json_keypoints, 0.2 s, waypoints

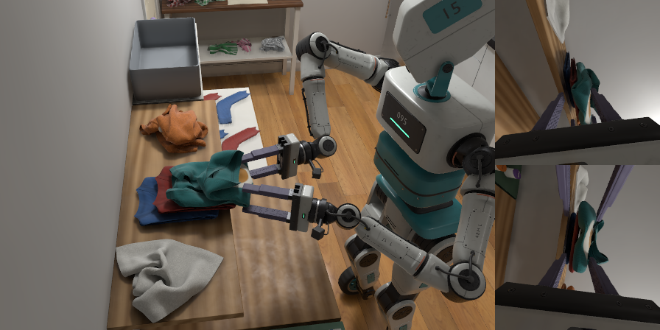R 631 -18 1162, 100 5 0, 0 1 100, 54. L 651 96 1159, 85 -53 0, 0 0 100, 64. Base. Camera 910 889 2006, -23 -71 -66, -95 31 0
{"right": {"points": [511.2, -23.7, 1162.6, 630.9, -18.0, 1125.0, 631.2, -17.5, 1199.1]}, "left": {"points": [549.0, 160.2, 1158.6, 650.5, 96.3, 1200.8, 650.5, 96.3, 1116.4]}, "base": [0.0, 0.0, 0.000]}

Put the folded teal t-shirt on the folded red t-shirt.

{"right": {"points": [514.1, -24.6, 1161.9, 633.7, -18.7, 1124.1, 634.1, -18.3, 1198.3]}, "left": {"points": [552.0, 160.1, 1158.6, 653.7, 96.3, 1200.8, 653.7, 96.3, 1116.4]}, "base": [0.2, 0.0, 0.000]}
